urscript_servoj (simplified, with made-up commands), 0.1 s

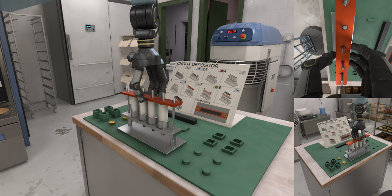R joints -17 50 -1 125 1 4 27, 543 136 1087, 3 -1 -100, 98 -19 3, 40, tips 0 -32 175, 30 30 178, 0 31 178, -30 31 179. Torso joints 894. Camera -15 -260 1277, 78 56 -28, 58 -82 -2
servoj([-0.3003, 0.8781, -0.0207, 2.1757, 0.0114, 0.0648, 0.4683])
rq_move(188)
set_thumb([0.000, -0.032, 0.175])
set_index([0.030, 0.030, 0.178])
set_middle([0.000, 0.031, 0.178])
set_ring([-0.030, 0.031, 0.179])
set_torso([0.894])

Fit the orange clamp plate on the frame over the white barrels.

servoj([-0.2991, 0.8827, -0.0197, 2.1730, 0.0115, 0.0636, 0.4680])
rq_move(186)
set_thumb([0.000, -0.033, 0.175])
set_index([0.030, 0.031, 0.178])
set_ring([-0.030, 0.031, 0.178])
